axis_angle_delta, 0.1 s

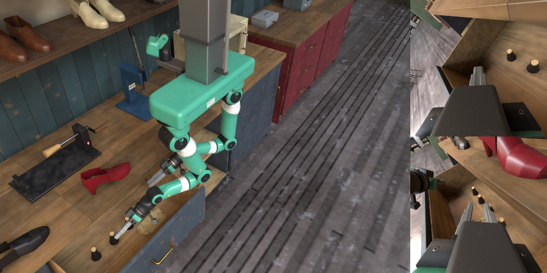R 172 210 904, 32 81 -49, 79 -51 -34, 26. L 104 496 870, 27 77 -58, 66 -59 -47, 0. Base. Camera -680 920 2139, 45 -61 -65, -80 -59 0

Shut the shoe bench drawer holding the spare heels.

right position: 0.3 -1.3 3.4; rotation: 0.49 -0.76 0.42 8.3
left position: -5.4 3.5 3.0; rotation: 0.59 0.27 0.76 7.9
base: 0.0 0.0 0.0
